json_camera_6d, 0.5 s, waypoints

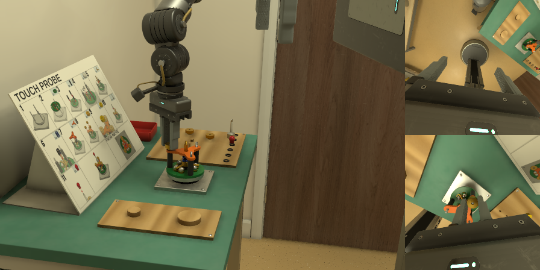R -81 19 1393, -3 94 34, -65 -28 71, 24. L 110 -166 871, -3 94 34, -18 -34 92, 110. Camera 592, 3 -94 -34
{"right": {"position": [-0.081, 0.019, 1.393], "rotation": [-0.763, 0.200, -0.615, -0.646, -0.275, 0.712], "gripper": 0.024}, "left": {"position": [0.110, -0.166, 0.871], "rotation": [-0.983, 0.037, -0.183, -0.184, -0.343, 0.921], "gripper": 0.110}}

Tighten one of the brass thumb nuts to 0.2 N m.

{"right": {"position": [-0.080, 0.018, 1.393], "rotation": [-0.875, -0.191, 0.446, 0.484, -0.284, 0.828], "gripper": 0.014}, "left": {"position": [0.110, -0.166, 0.872], "rotation": [-0.983, 0.037, -0.182, -0.184, -0.343, 0.921], "gripper": 0.110}}
